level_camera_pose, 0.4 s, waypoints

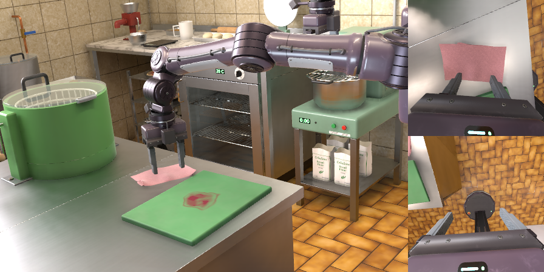R 293 291 1386, 0 100 0, 68 0 73, 110. L -143 527 1295, 0 100 0, 92 0 38, 66. Camera 1443, -3 33 94, 100 9 0
R573573597500600500568500573110 L464632574500600500592500538066

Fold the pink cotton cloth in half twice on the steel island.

L465637574500600500592500539066
